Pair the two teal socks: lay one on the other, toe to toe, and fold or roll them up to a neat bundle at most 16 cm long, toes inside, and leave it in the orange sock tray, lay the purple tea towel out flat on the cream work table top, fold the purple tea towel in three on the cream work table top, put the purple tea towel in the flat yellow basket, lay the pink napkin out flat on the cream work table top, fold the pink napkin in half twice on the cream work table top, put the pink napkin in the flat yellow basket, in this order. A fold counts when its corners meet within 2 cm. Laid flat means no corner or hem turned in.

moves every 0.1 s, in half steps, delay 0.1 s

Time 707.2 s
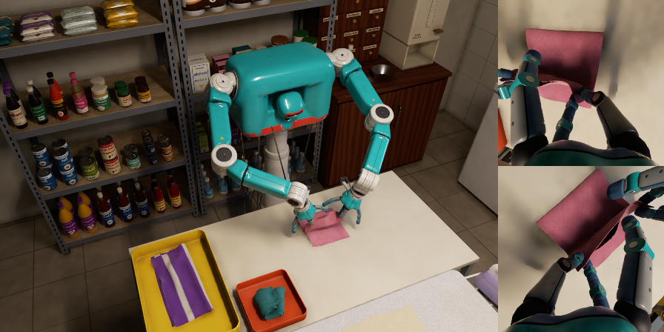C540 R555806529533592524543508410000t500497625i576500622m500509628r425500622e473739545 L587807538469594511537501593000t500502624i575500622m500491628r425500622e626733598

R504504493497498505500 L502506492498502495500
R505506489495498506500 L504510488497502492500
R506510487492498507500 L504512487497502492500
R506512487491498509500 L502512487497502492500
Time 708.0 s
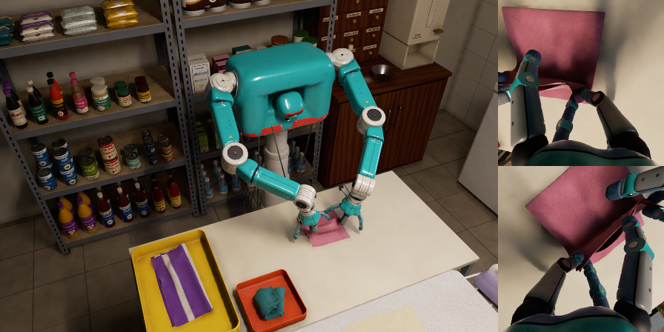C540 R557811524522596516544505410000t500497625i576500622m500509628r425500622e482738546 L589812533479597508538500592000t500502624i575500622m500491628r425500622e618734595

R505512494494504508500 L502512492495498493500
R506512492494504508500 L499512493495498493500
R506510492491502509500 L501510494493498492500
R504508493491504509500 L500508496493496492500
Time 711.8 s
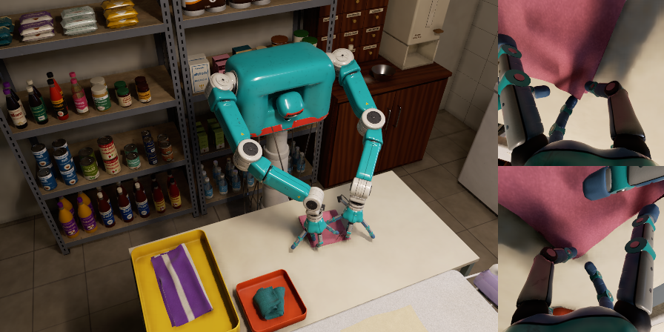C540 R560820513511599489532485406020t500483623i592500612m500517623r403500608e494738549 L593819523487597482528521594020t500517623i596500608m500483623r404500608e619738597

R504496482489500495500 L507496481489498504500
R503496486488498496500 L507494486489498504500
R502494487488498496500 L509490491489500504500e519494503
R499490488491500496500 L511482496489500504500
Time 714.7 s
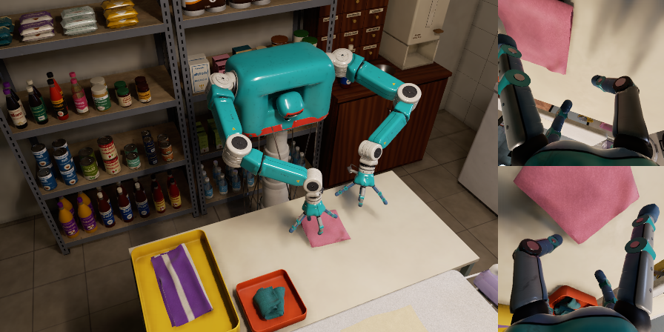C540 R559802520509599490533488406076t500455623i592500612m500545623r403500608e489727543 L607798551489591460526542587045t500530623i596500608m500471623r404500608e661722622

R526512529505504509500 L475504586477516497500
R524514528504504506500 L470508588474518498500e524534563
R525514526504506504500 L466510586472520497500
R523516525505506503500 L467514584474520498500
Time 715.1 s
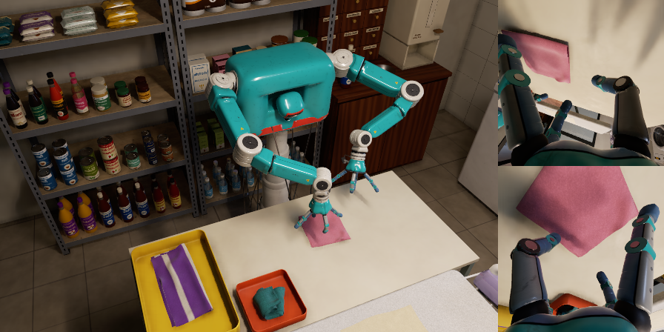C540 R565806526503600494530493405079t500454623i592500612m500546623r403500608e497730547 L601799570485583446537555574046t500530623i596500608m500470623r404500608e666729636

R525518526506504501500 L471518582474518498500
R523524525506504501500 L470522579474518498500
R520526523505504503500 L468524573476518499500
R514528516504504502500 L457528568479518498500e486548564
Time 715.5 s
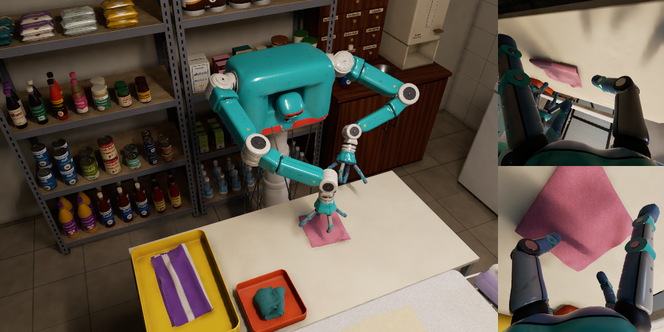C540 R570811531501600499526498404079t500454623i592500612m500546623r403500608e505734553 L594804587478571434547567557046t500530623i596500608m500470623r404500608e667741654

R510528512 L447536563480518499500
R505528507 L442538554482516500500
R504526506500500500500 L444538546484514501500
R503520504 L455530532487512500500e473542527
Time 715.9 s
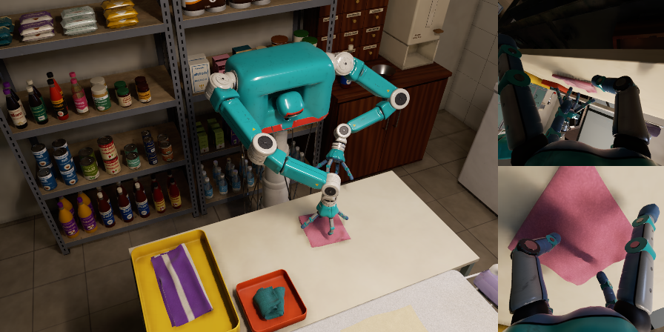C540 R572817533500600500525500403079t500454623i592500612m500546623r403500608e508737557 L584811598470563428553573543046t500530623i596500608m500470623r404500608e662750662

R501514503 L470522521491508500500
R500506500 L484510510496504500500
L494502504497502501500
hold
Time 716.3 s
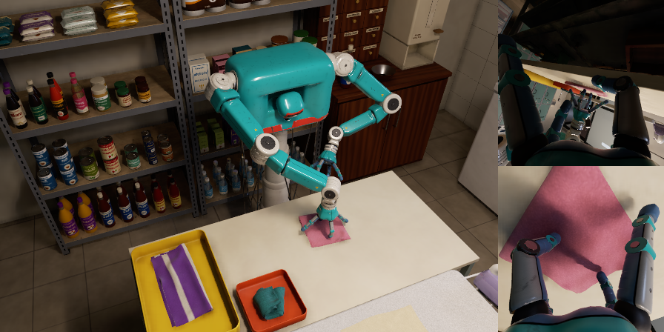C540 R572821534500600500525500403079t500454623i592500612m500546623r403500608e511739559 L577816603465558426555576534046t500530623i596500608m500470623r404500608e658757667

hold
hold
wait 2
L502496501
hold
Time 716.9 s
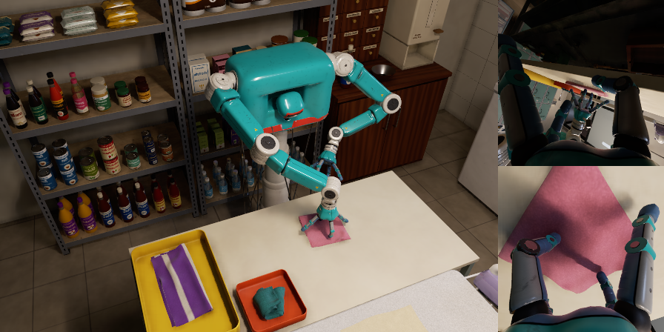C540 R572821534500600500525500403079t500454623i592500612m500546623r403500608e511739560 L577816603465557426555577533046t500530623i596500608m500470623r404500608e658757667

L500496500
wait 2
R499500502
R499504502
R499506502
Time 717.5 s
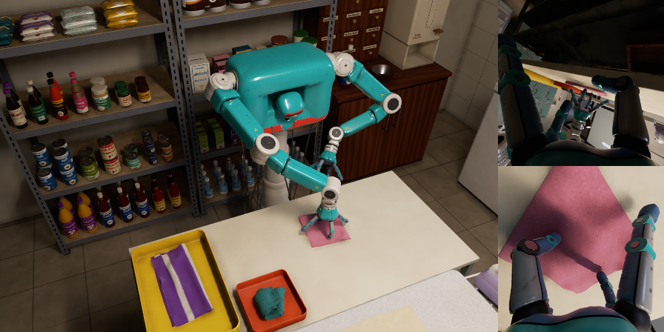C540 R572821534500600500525500403079t500454623i592500612m500546623r403500608e511739560 L577816603465557426555577533046t500530623i596500608m500470623r404500608e658757667

R500506500
R500506500
R499504502
hold
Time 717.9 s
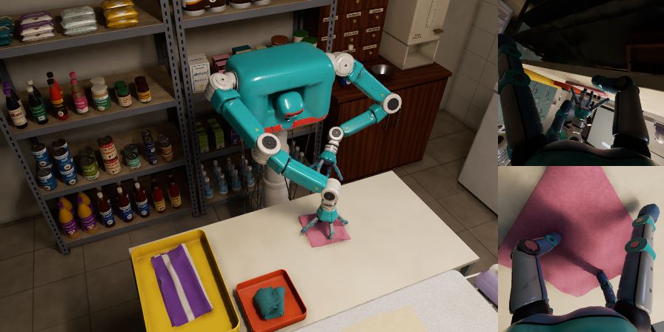C540 R572823534500600500525500403079t500453623i592500612m500546623r403500608e512740561 L577816603465557426555577533046t500530623i596500608m500470623r404500608e658757667

hold
R496502507m500501501
R495502515502498501500
R492502521
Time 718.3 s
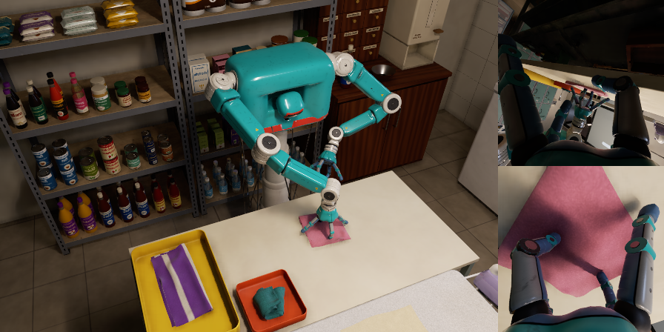C540 R572823534500600500525499403080t500454623i592500612m500547623r403500608e511740561 L577816603465557426555577533046t500530623i596500608m500470623r404500608e658757667

R489502526502496501500t500499500
R489502528m500497501
R486502529502496501500e478498485
R488502530502496501500t500498500m500496501
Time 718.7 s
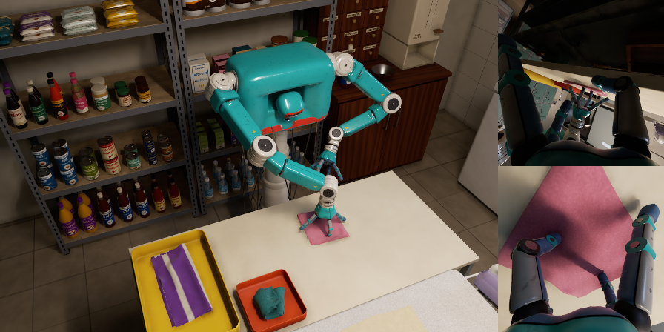C540 R571823539501600500527499404082t500454623i592500612m500550623r403500608e506740557 L577816603465557426555577533046t500530623i596500608m500470623r404500608e658757667

R489502528502496501500t500503500m500495500
R487502527502496501500t500507499i502500498m500489499r502500502
R486500524502496501500t500512498i499500501m500483498r505500505
R490500520t500509499i497500503m500486499r507500505
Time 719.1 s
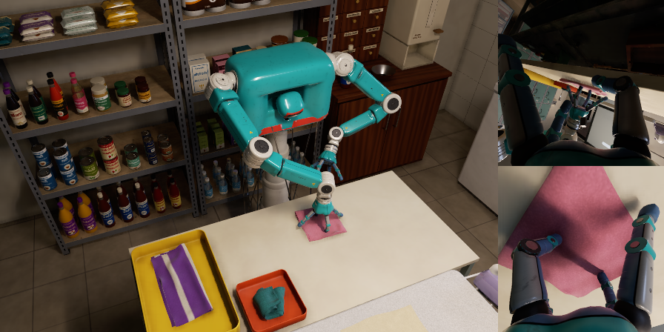C540 R569823544501600499530499405072t500459623i592500613m500545623r404500609e502740555 L577816603465557426555577533046t500530623i596500608m500470623r404500608e658757667

R493500514t500507500i496500503r506500505
Rt500504500r505500504
Rt500503500i499500500r506500504
Rt500502501i501500499r501500500
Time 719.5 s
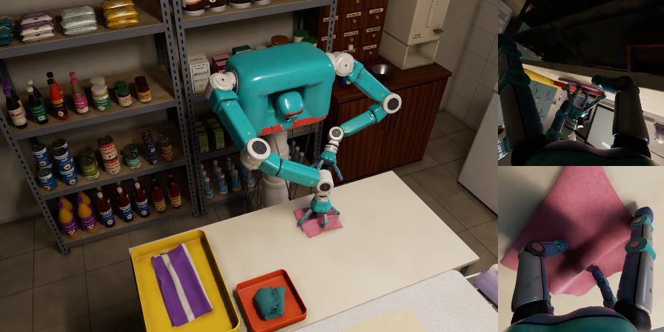C540 R568823546501600500531499405053t500467622i588500615m500535622r410500614e502740554 L577816603465557426555577533046t500530623i596500608m500470623r404500608e658757667

Rt500501501m500500501r498500498
Rr497500498
Ri502500499r497500498
Ri502500498r498500498
